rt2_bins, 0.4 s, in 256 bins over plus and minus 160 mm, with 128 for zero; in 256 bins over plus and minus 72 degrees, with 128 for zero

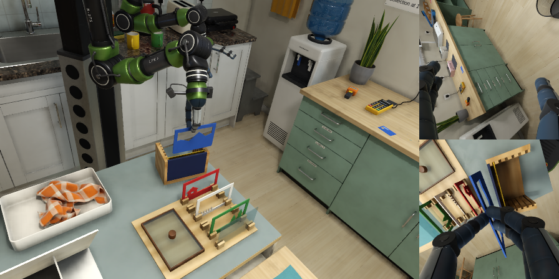R 466 -312 253, 1 -1 -100, -51 86 -1, 0, tips 0 -8 146, 12 5 144, -12 11 147. L 404 211 238, 79 -2 -61, -61 2 -79, 126, tips 0 75 145, 12 -74 147, -12 -74 147. Base. Camera 687 -1028 779, -18 78 -60, 94 31 12

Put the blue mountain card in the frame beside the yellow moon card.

0 106 139 112 132 124 125 255 128 128 128 128 128 128 128 128 128 128 128 128 128 128 128 0 128 128 128 128 128 128 128 128 128 128 128 128
